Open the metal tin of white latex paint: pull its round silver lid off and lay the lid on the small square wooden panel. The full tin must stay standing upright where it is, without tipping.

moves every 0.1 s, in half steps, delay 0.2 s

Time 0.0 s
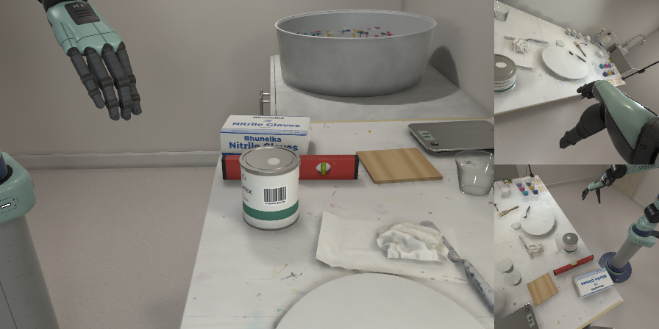C526 R451555413500600499567500426096t515487623i521606624m504606625r487607622l472604602e349476477

hold
Rt500498499i500502499
Rt500492497i500509496m500505498r500503499
Rt498485492i500517490m500513493r500510495l499505497
Rt498481487i500522484m500520486r500516490l499511492
Rt502483486i500518486m500515488r500517488l498518484
Rt502490490i500511490m500510491r500511491l499514487
Rt500495495i500505494m500507494r500507493
Rt499498498i500501498r500506495l499504495
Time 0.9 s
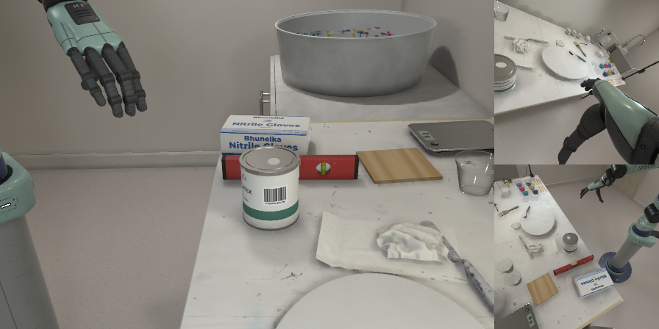C526 R451555413500600499567500426096t515466609i521627610m504625612r487624611l470618592e349476477

Rt500500501i500498501m500501500r500502498l500501499
R503508502503504492500t500505504i500495504m500495504r500496504l501496504
R505522506509508479500
R509534512514514468500t500505504i500495504m500495504r500495504
R509538514516516462500t500503503i500496504m500496504r500497502
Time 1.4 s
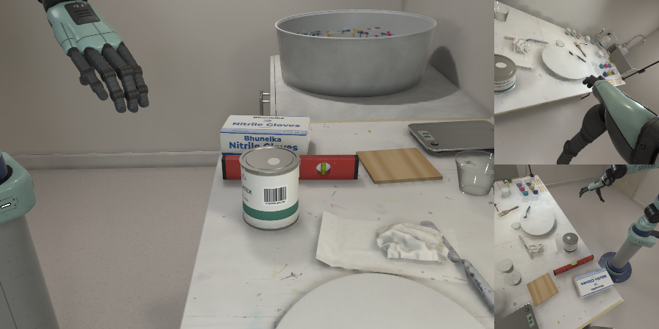C526 R451556414502600500566499425096t515466609i521627610m504627611r487627608l471621589e349476477

R512540517517518461500
R515542516519518462500t500503502i500498502r500499501l500502498
R517544518518518463500i500498501m500498500
R520546517519520465500t500509505i500494503m500496501
R521546519518518463500t500499500i500498501m500499500l501498502
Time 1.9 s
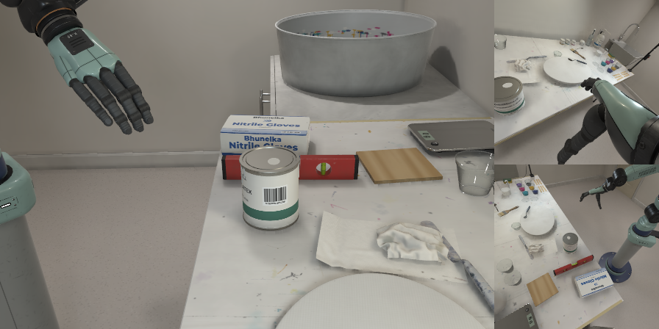C526 R456565418534593512554491416096t515471613i521621614m504622615r487623611l471620589e348476478

R527548521518516463500t500505503i500496502m500498501
R530552523513514462500t500510504i500494502m500497501
R538556529512510461500t500498499i500503499m500502500
R543556533509508462500i500505497m500503499
R547554533509504459500
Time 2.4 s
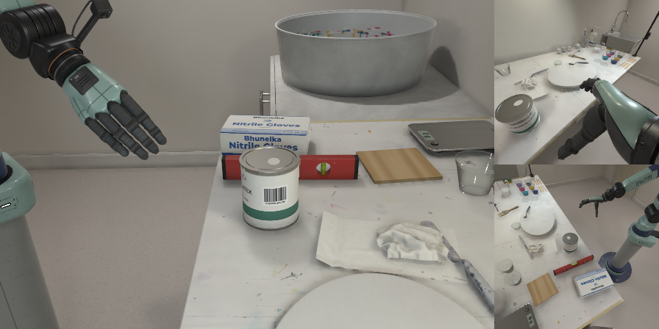C526 R463574422557580517541489410096t515480618i521615617m504618616r487623612l471618591e355477473

R552552534509502459500
R553550533510500457500i500501500
R556546532511498456500
R554542531511496456500e604558429
R553536530512496454500e602564432
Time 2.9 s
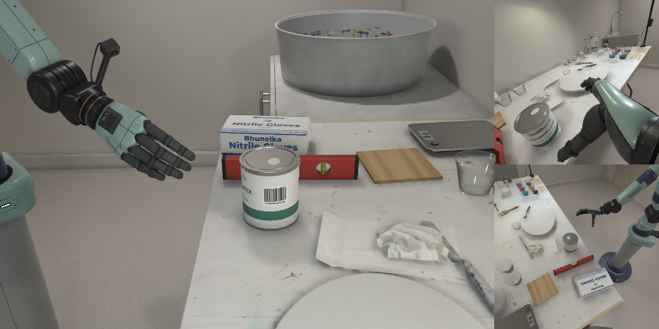C526 R475584430579558520535484408096t515472614i521621614m504622615r487623612l471618591e373484458

R549530527512494454500e597572435
R547526523511494456500
R544522521511492456500
R543518520511492456500
R539514517511492456500
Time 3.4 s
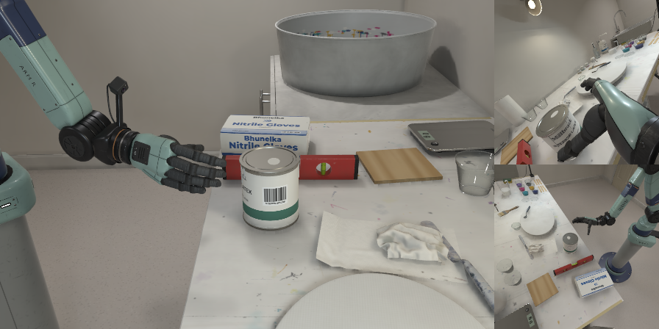C526 R488590437593523528532480408096t515472614i521621614m504622615r487623612l471618591e394499444

R529510515508494466500
R516506509505496481500
hold
R500500500
hold
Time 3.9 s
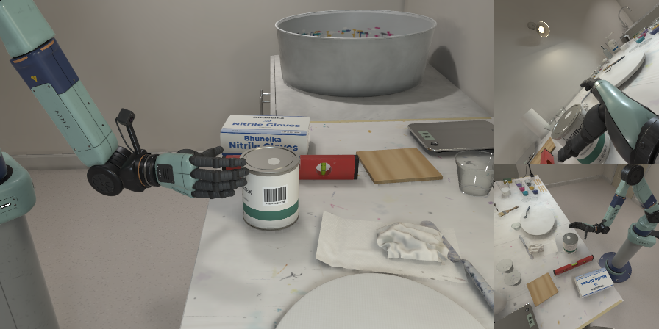C526 R494591440595501532532478408096t515472614i521621614m504622615r487623612l471618591e404512437

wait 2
R518502506t500501500i500499501m500499501r500499501l500500501
R536506515t500503502i500496503m500497503r500496503l500497503
R548508519t500505502i500496502m500499501
R548506516498500499500t500502502i500495503m500495503r500495503l500496503
R542502511t500503502i500498501m500499500
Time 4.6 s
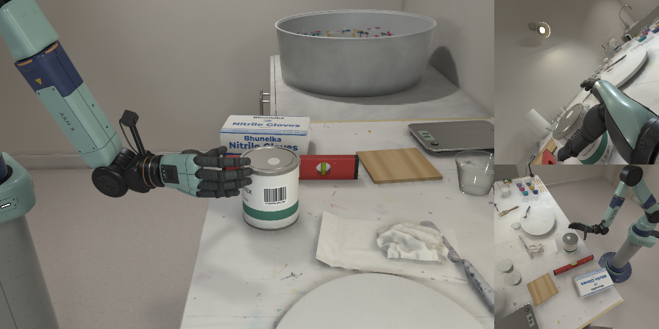C526 R497592441595501533532478408096t515474615i521619616m504620617r487620613l472616594e406513438

R537502511t500505502i500496502m500497501r500496503l500499501
R527502508t500501501i500497502m500497503
R518502506t500503501i500499500m500500501r500498501
R509502504t500506502i500497502m500498501
Rt500501501i500500501m500498501
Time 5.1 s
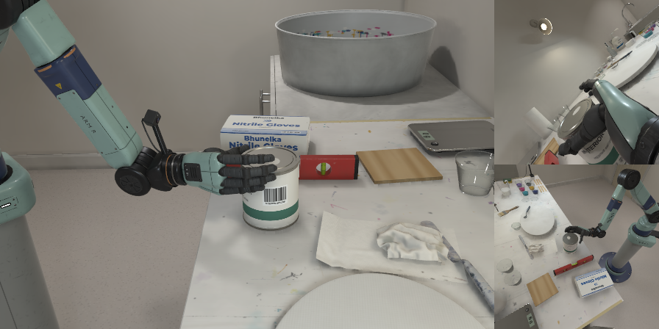C526 R506592444595500533532477408096t515479618i521614619m504616620r488615617l472612597e410516439

Rt500504501i500498501m500496501
Rt500499500i500497502m500496503r500496503l500492506
Rt500503502i500494503m500496503
Rt500501502i500497503m500496503r500496503
Rt500503502i500495503m500495503r500495503
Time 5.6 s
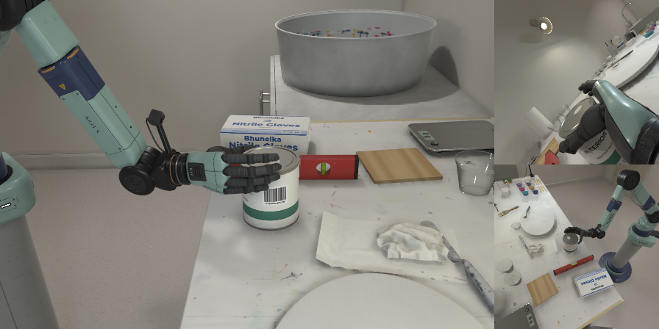C526 R507593444595500532532477408096t515483620i521611621m504612622r488612619l472606601e410516439

Rt500504502m500494502r500495502
Rt500504502m500499500
Rt500506502i500496502m500499500
Rt501515504i500492503m500496501r500498501
Rt501523504i500488503m500493501r500497501l500496502
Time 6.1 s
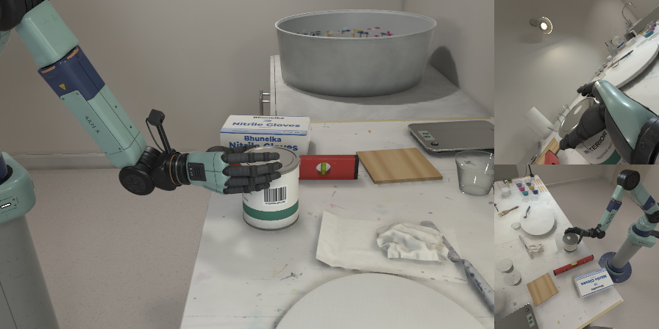C526 R507593444595500532532477408096t515487623i521606624m504607625r488607621l472604602e410516439

Rt501519503i500492502m500495501r500497501
Rt500512503i500497501r500497501l500496502
Rt500505501i500505499
Rt500501500i500507498m500501500r502496501
Rt500501500i500506499m500502500
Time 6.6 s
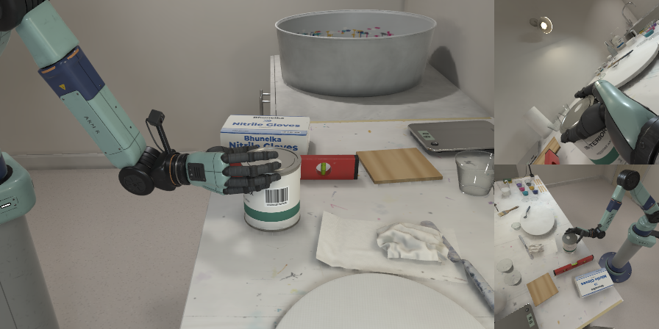C526 R506593444595501533532477408087t515495625i520593628m504601626r486610621l472600605e410516439

Rt500500501i500505499r502497501
Rt500499501i501505499m500502500
Rt500498500i500503499
Rt500501500i501500500m500499500l500498501
Rt500499500i500501500m500501500l500501500
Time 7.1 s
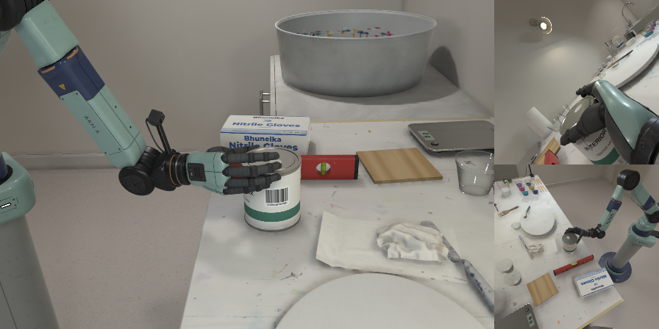C526 R507593444595500532532477408096t515491624i521601626m504604626r486609621l472599605e410516439

Ri500503499l500505498
R500502500i500500499r502498500l500501500
R503506500497500498500t500498500i500503499m500501500r502497500l500503498
R502508497r502496500
R504506495r502496501
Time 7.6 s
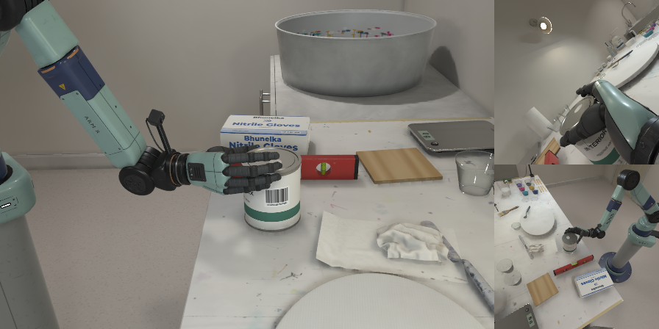C526 R507593444595500532532477408096t515490624i521599626m504604626r486608621l472601604e410517439

Ri500503499l500501500
R502500497l500499501
Rl500499501
Rt500502501l500501500
Rt500503501r501499500
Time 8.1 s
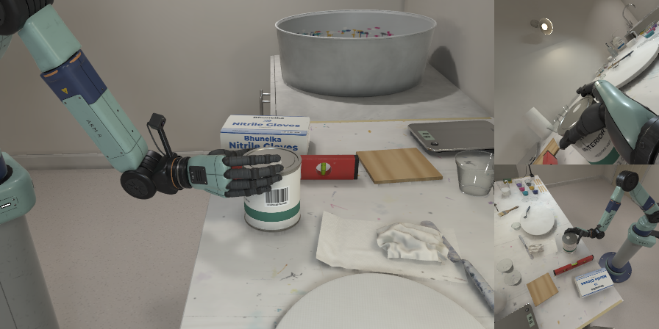C526 R507594443595500532531476408096t515487622i521604625m504605626r488605622l472603603e411518439

hold
hold
R499498502t500501500
R499496502502500501500t499500500r501500500
R497490500t500499500r500501500
R497488500
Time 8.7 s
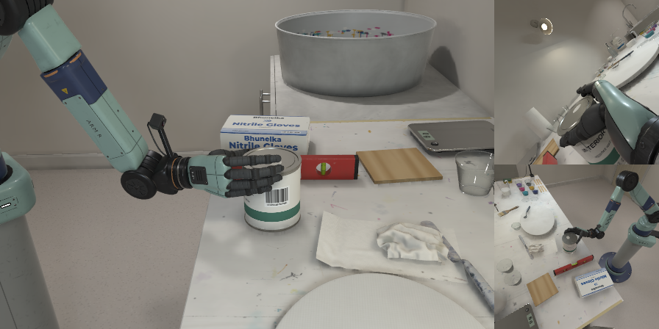C526 R507594443595500532531476408096t515490623i521604625m504605626r488605622l472603603e411518439

R497486500
R499490502
hold
hold
Rr501498501
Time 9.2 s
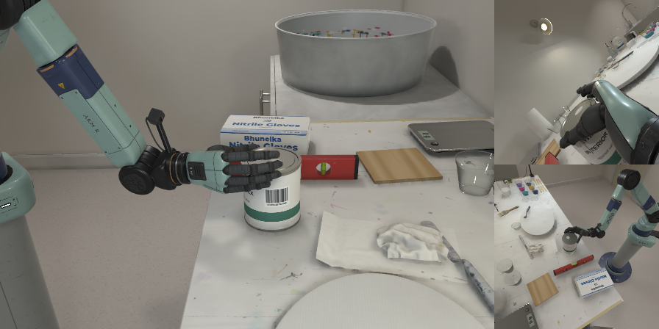C526 R507591443595500532531477408096t515488623i521604625m504605626r487607621l472603603e409516439

Rr501497501
hold
Rt500493497i500507497m500507497r500504498l500504497
R500504500r500505497
R499506502t500495497r500505497l501503498
R497508500i500506497l500504497
R497506500t501500499
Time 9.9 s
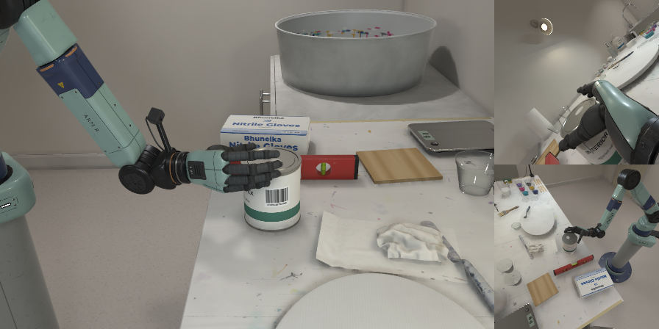C526 R507592443595500532531477408096t515482621i521607624m504611623r488612619l473604603e409516439

Rt502500500r500500501
hold
Rt499498499i500497501m500494502r500495503l499499501
Rt498505503r500493503
Rt498505503l499500500
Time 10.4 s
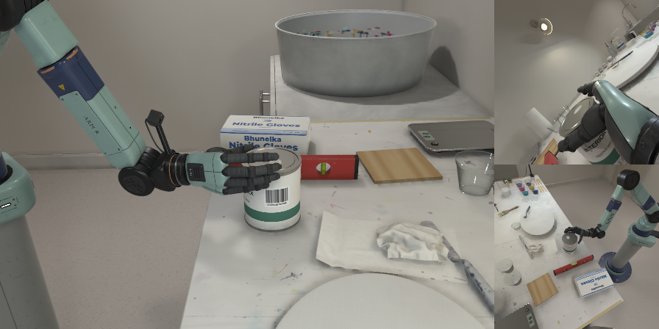C526 R506592444595500532531477408096t517483620i521607624m504611623r488612620l473604602e410516439

Rr500498500
Rt500504501i500501500m500501500r500499500
Ri501503499m500499500r500497501
hold
Rr499496501
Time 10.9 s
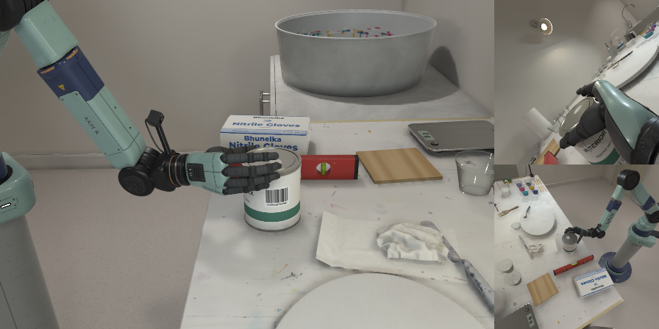C526 R506592443595500532531477408096t515489623i521603625m504606625r488608621l473602604e410517439

Ri500501500r499495501
hold
Rr500496501
hold
Rr501497501
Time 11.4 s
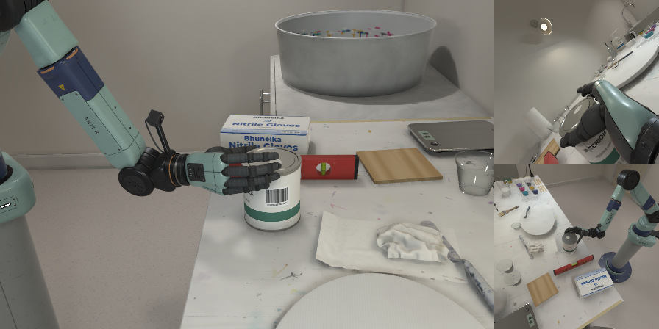C526 R506592443595500532531477408096t515489623i521604625m504605625r487607621l472602603e410517439

hold
Rr502496501
hold
hold
Rr502495501
hold
hold
Rr501494501
hold
hold
hold
hold
Rr502494502
hold
hold
hold
Rr501493502
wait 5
Rr502493501
hold
hold
hold
hold
Rt500503501i500498500m500497500r501491501l500499501
Rr501490501
Rt500504501r501490501
R500496503r501490501
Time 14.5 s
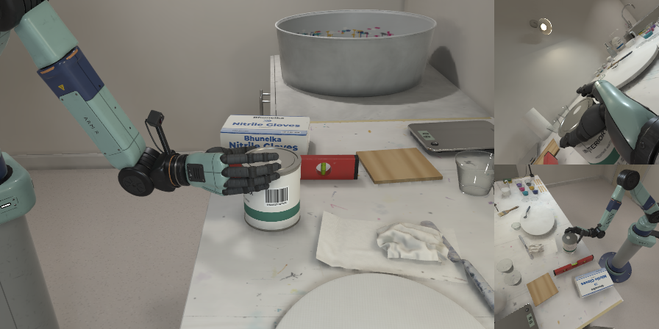C526 R506593443595500532531477408096t515489623i521602626m504604625r488605621l472602603e410517439

R500492503t500505501
R500488503
R499486502t501506502r503491502
R499488502t501507502
Rr503490502
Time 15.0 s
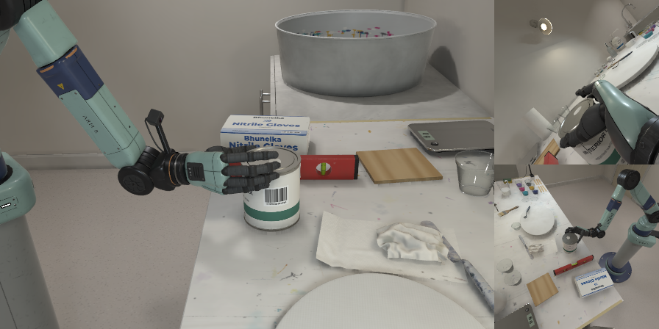C526 R506592443595500532531477408096t514489623i521598627m504602625r486604621l472601604e409516439

Rt501507501
R500500500
Rr499499500
Rt499498499i500507498m500503500r499504500l500502499
R500498500t499488496i500519491m500515494r499513496l500510494
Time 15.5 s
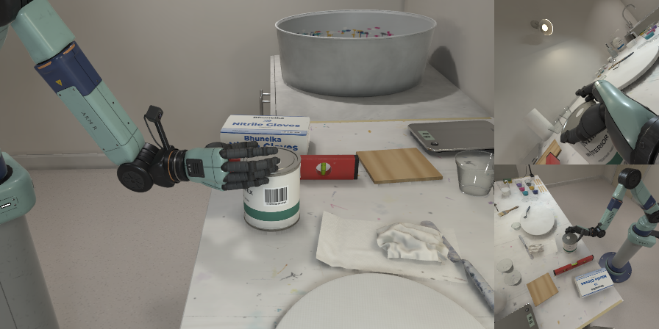C526 R506590443595500532531477408090t516496624i521598627m504602625r490596623l472601604e408515440

R500494500500500503500t500493498i500511496m500504499r498509498l499506496
R502492501492498511500t500490497i500512494m500510496r498518493l500507495
R504492501482498524500t500485493i500517487m500514490r499521488l498514488
R504496501475496533500t498477486i500520486m500515489r499523485l497518483
R504496501471496535500t500481486m500511491
